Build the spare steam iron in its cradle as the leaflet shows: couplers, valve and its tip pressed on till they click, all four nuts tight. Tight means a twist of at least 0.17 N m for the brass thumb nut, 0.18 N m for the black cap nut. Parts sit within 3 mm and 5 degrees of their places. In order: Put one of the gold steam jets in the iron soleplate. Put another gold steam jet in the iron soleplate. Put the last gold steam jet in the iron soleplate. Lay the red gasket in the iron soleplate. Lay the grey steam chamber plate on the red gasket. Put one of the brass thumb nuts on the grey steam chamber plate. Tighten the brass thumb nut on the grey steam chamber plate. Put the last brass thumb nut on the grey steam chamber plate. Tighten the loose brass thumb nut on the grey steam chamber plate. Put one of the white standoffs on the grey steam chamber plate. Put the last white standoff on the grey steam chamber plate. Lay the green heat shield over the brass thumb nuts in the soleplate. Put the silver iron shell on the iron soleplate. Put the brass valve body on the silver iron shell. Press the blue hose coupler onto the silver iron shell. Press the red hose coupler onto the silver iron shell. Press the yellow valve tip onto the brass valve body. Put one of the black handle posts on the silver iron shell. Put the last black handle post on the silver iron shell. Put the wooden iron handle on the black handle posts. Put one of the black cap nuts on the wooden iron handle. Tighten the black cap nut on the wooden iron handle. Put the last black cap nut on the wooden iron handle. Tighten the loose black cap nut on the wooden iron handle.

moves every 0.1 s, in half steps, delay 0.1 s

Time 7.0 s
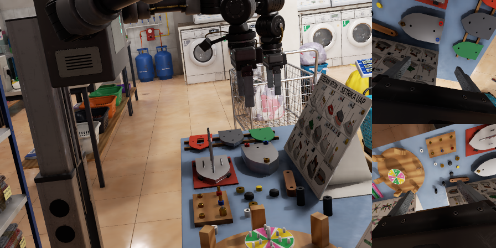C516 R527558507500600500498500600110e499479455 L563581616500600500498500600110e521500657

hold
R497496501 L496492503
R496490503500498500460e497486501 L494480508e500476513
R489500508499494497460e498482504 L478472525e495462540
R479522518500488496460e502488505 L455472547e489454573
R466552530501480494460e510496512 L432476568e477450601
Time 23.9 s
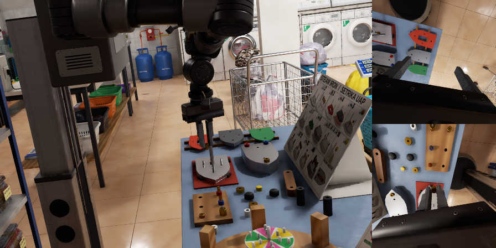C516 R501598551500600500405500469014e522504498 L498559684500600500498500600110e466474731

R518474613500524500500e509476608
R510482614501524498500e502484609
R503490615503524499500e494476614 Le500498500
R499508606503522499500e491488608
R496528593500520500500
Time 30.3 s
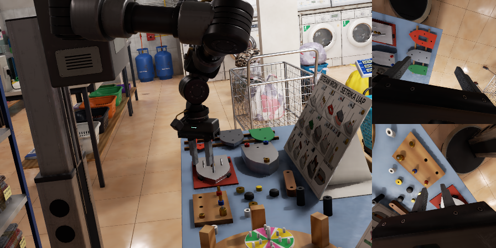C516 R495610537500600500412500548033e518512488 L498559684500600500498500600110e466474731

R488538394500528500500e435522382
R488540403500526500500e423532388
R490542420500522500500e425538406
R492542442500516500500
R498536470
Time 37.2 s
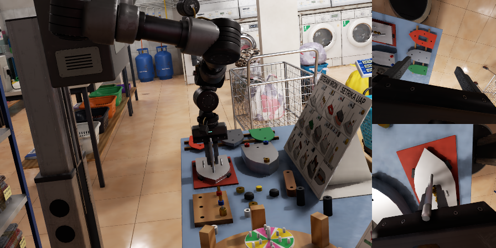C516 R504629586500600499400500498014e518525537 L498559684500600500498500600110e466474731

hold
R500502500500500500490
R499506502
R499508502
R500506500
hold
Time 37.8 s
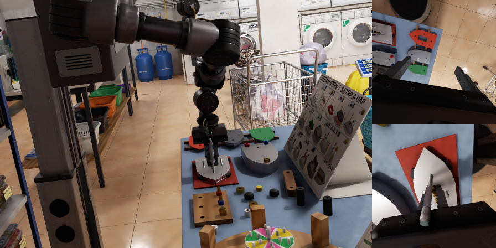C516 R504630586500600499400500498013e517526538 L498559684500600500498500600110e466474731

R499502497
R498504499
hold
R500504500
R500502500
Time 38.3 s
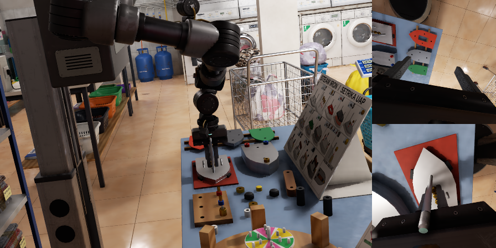C516 R504630586500600499400500498013e517527538 L498559684500600500498500600110e466474731

R500504500
R500506500
R500510500
R498510499
R498508499
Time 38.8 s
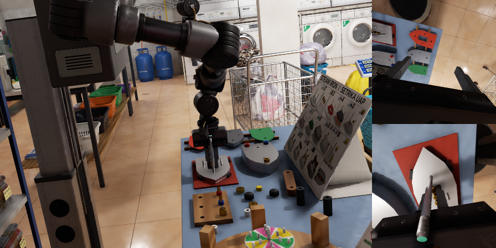C516 R504632586500600499400500498013e517528538 L498559684500600500498500600110e466474731

R500500500
hold
R500500500
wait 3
R500500500500500500514
R498500499500500500509
hold
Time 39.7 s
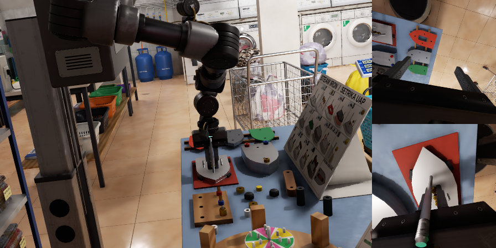C516 R504632586500600499400500498013e516528538 L498559684500600500498500600110e466474731

hold
R500498500
R500484500 L500492500
R500464500 L500484500500504500500
R503432499 L501496498500512500500
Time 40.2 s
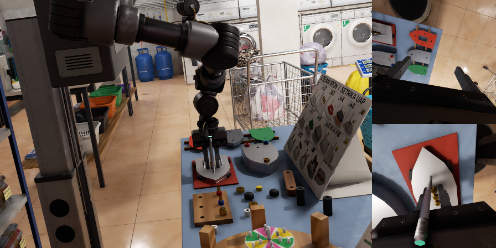C516 R504631586500600499400500498022e517527538 L498559684500600500498500600110e466474731

R502406501 L500516496500520500500
R503390499e522416493 L500538496500528500500
R502386496 L500552496500534500500
R501398480 L500558496500538500500
R498412461 L500562496500540500500
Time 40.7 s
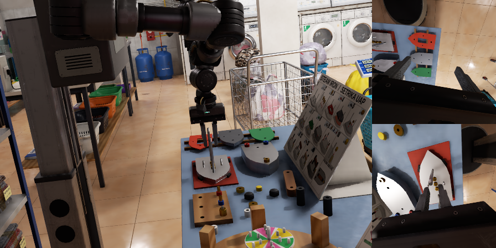C516 R504609586501600500400501498022e521511536 L499564683500600500517500599110e468476731

R499438429 L498560495500540500500
R498462404 L497560494501540498500
R499480386e507478391 L497560494501540498500
R499486382e500482387 L499560493500540500500
R499482382e494476382 L499560493500538500500e515546497
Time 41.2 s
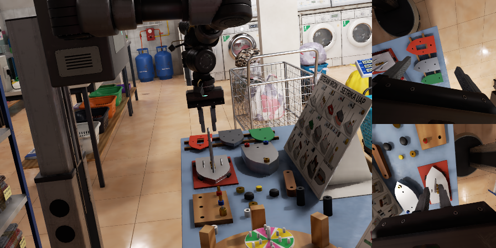C516 R504595568501600500400501498022e524500518 L498579682500600500549500587110e473484730

R498476384e485472377 L498562495498538499500e510546498
R499462389e477460380 L497558494498538499500e511542497
R500452392e468454380 L497558494500540500500e511540492
R499446394e457450383 L497558494501540498500e506548497
R499444394e447450377 L499558497501540498500
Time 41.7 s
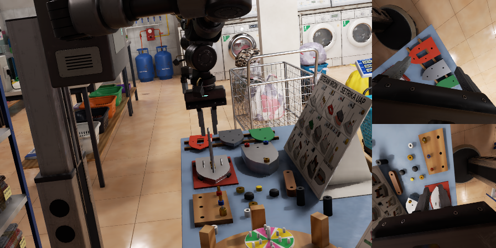C516 R503587540501600500400501498022e519492488 L498594680499600500575500566110e477495728

R499446394e434454375 L499558497498540499500
R502448393e423458376 L499558497500540500500
R499450389499500502500e410454383 L499556493500540500500
R499450389e400448393 L500552487501538498500
R498448391e394460401 L496548478498538499500
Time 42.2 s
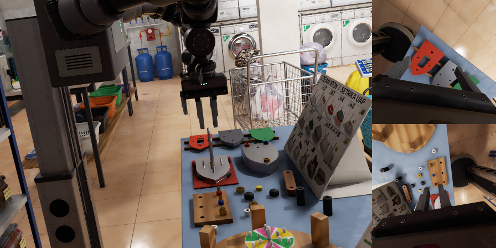C516 R503574513500600500400500498022e502481458 L498609679500600500593500536110e480504726

R501444394e390474408 L493540469498540499500
R500450405 L491530461500538500500
R499458416 L489526456500536500500
R499470441 L492526460500528500500
R503480461e465494481 L495530470500520500500
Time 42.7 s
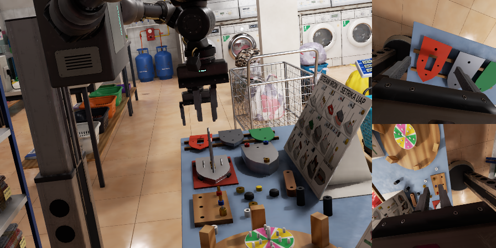C516 R502562489500600500400500498022e476476438 L496618671500600500600500504110e487512720

R502490483e484490492 L497530485500512500500
R503496495e495492497 L500526496
R500498500500500500500 L500516500
R500500500
hold
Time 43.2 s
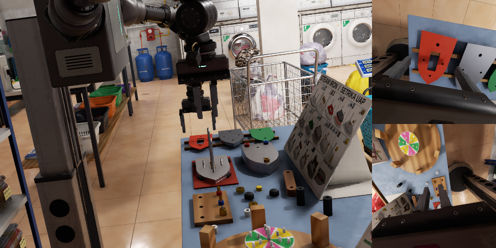C516 R502559484500600500400500498022e471475435 L495625668500600500600500494110e490517716

L500500500
hold
hold
hold
L498510499
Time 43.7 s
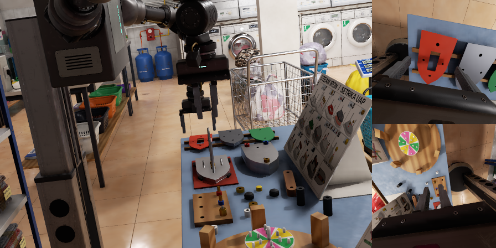C516 R502559484500600500400500498022e471475435 L495625667500600500600500494110e490517716

L498522499
L500536500
L502542501
L500538500e487536500
L500526500
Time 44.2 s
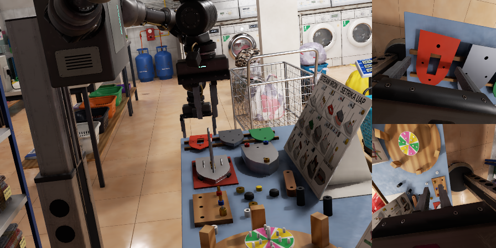C516 R502559484500600500400500498022e471475435 L495631667499600500600501494110e490521715

L499514502
L500504500
hold
L499500497500500500473
L500500500
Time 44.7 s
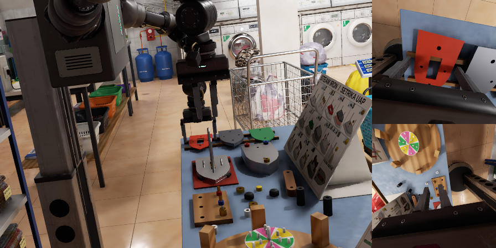C516 R502559484500600500400500498022e471475435 L495635667500600500600500494110e488525715

hold
hold
hold
hold
L500484500
L501464498
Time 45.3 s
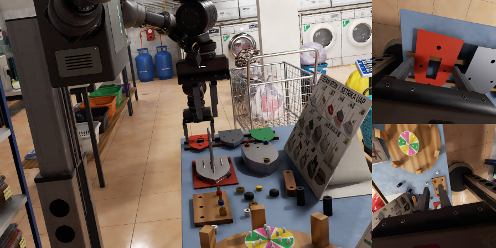C516 R502559484500600500400500498022e471475435 L495635667500600500600500494093e488525715

L505432487
L506410471
L510400451500498500500
L511402431e561446457
L514412417502498501500e577448434
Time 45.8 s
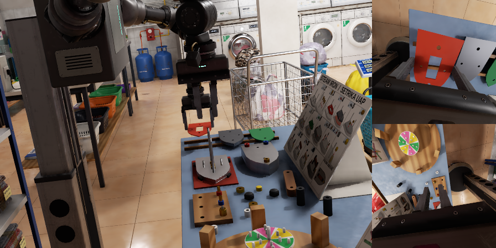C516 R502559484500600500400500498022e471475435 L496618663500600500600500495093e491516715

L513420410502498501500e582450412
L513432398502496501500e582458399
L513440389e578460385
L512456382500498500500e570470374
L513470380500498500500e562464368
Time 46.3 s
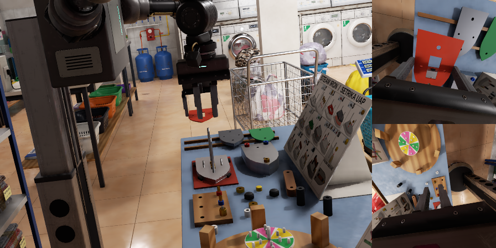C516 R503559484500600500400500498022e471475435 L499599640500600500600500497093e510505693

L514486379500496500500e551468360
L516496380e538480371
L514502379499496502500e524502377
L514504388e514508388
L510512408498498499500
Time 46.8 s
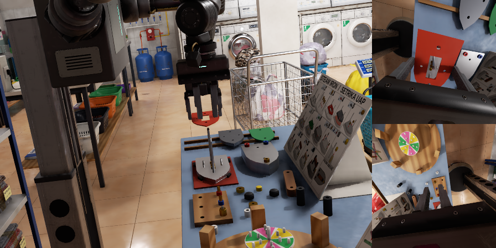C516 R503559483500600500400500498022e471475435 L503596610500600501600500500093e521500660

L508518432
L503524461
L500526482
L497520496
hold
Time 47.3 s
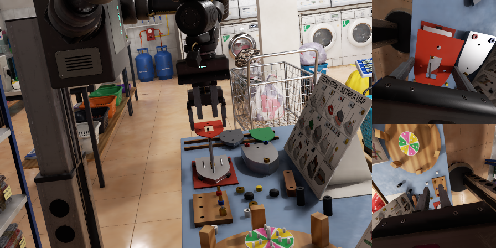C516 R503559483500600500400500498022e470475435 L504601594500600500600500501093e522504645

hold
hold
hold
L500502500500498500500
L500506500
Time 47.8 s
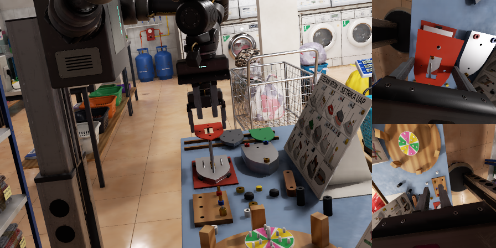C516 R502559484500600500400500498022e470475435 L504602594500600500600500501093e521505645

L500510500
L498510499
L498508499
L498506499
L500504500
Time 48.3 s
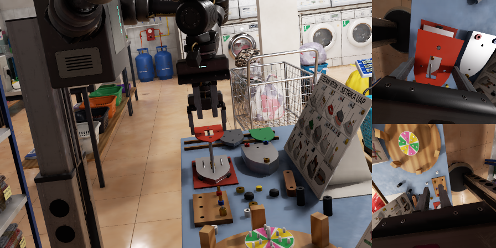C516 R502559484500600500400500498022e470475435 L504604594500600500600500502093e521507645

hold
hold
hold
L500514500
L500530500
L500550500
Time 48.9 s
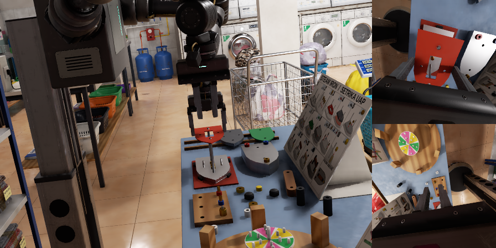C516 R502559484500600500400500498022e470475435 L504605594500600500600500502093e521508645

L500568500
L500590500e488562489
L503578499
L502564501
L500556500
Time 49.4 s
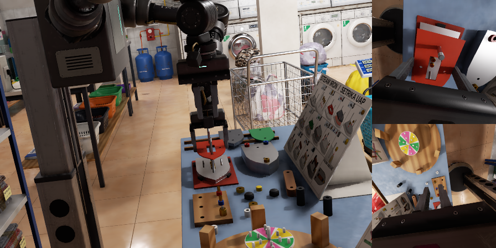C516 R503559484500600500400500498022e471475435 L504620594499600500600501502093e519519643

L500542500
L500532500
L500524500
L499520502
L497512501
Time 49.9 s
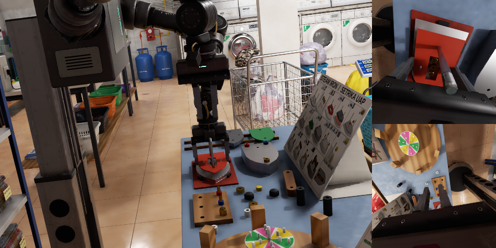C516 R503559484500600500400500498022e471475435 L504631594500600500600500502093e517527643

hold
L500500500
hold
hold
L500500500500500500514
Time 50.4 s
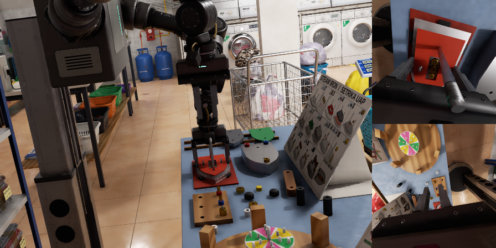C516 R502559484500600500400500498022e471475435 L504633594500600500600500502093e516529643

L500500500500500500510
hold
hold
L499492502
L498480504
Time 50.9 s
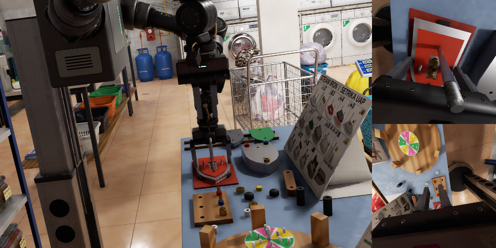C516 R502559484500600500400500498022e471475435 L504633594500600500600500502103e516529643

L502458510
L506436519
L514430539500500500505e516440538
L522444566e512442563
L527464586
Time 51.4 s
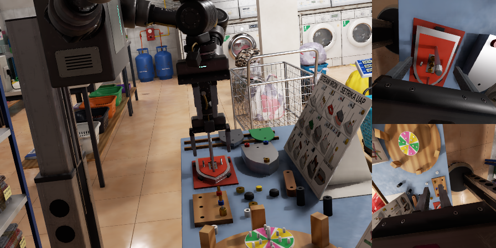C516 R502559484500600500400500498022e471475435 L505621598500600500600500502108e519520648

L529480603
L533490610
L532496612
L530496611e474476601
L531496609e470474595
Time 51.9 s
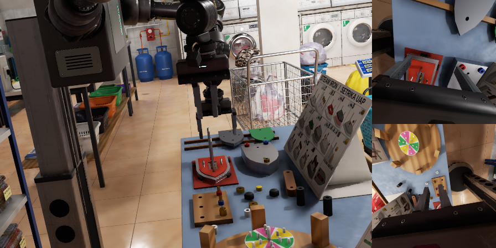C516 R503559484500600500400500498022e471475435 L513616622500600500600500502108e517512672

L534502608e466478591
L535508609
L535514611e455504582
L532516607500502500500e451516576
L527516595e456514563
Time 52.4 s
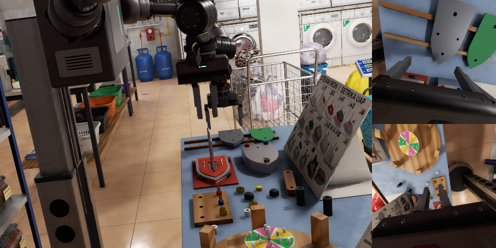C516 R502559484500600500400500498022e470475435 L521617648500600500600500502108e509509694

L522514575e469506542
L515516549500500500500e485504519
L508520527
L503516511
hold
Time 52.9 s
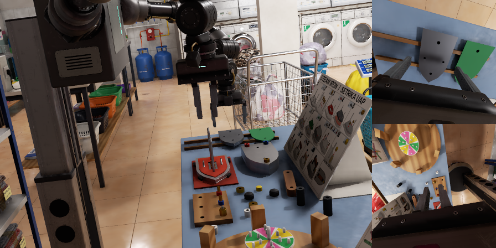C516 R502559484500600500400500498022e471475435 L526621665499600500600501501108e502511704

hold
L500500500
hold
L500502500
L500512500
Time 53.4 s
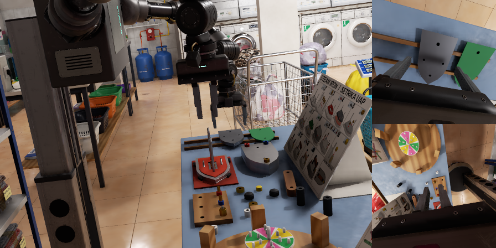C516 R502559484500600500400500498022e471475435 L526623665500600500600500501108e502512704

L499524502
L499540502
L500550500
L501544498
L501530498
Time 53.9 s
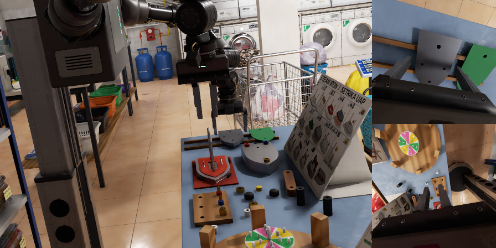C516 R502559484500600500400500498022e471475435 L526631666499600500600501501108e502517702

hold
L498504499
hold
L499500502500500500474
hold
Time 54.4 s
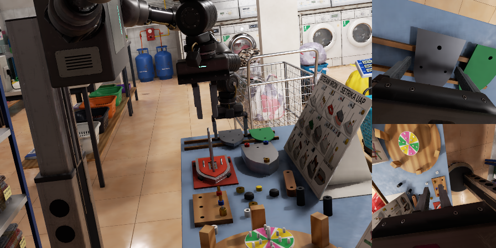C516 R502559484500600500400500498022e471475435 L526634665500600500600500501108e502520701

hold
hold
hold
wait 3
L499482497
L497462494
